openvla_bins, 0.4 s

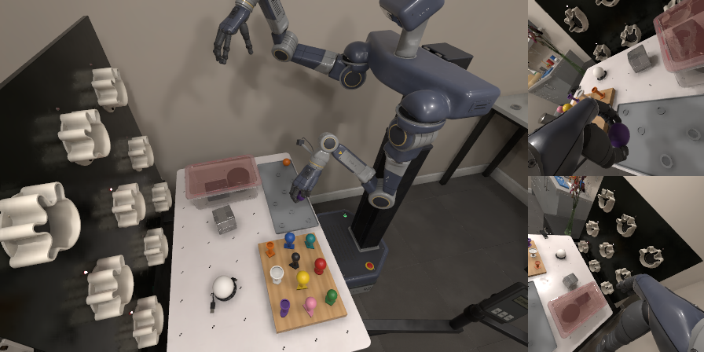R -91 -410 858, 3 71 70, -75 48 -45, 96, tips 15 -12 123, 21 106 124, 4 106 125, -13 107 122, -28 104 102. L 145 75 1008, 3 71 71, 71 -51 48, 39, tips 15 -19 124, 24 -72 125, 6 -73 125, -9 -40 59, -21 -40 53. Base. Camera 881, -3 -71 -70

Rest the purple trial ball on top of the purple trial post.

128 128 128 128 128 128 255 128 128 128 128 128 128 128 128 128 128 128 128 128 128 128 114 164 64 128 128 128 63 128 129 128 128 128 128 129 127 128 127 126 128 128 127 127 128 128 128
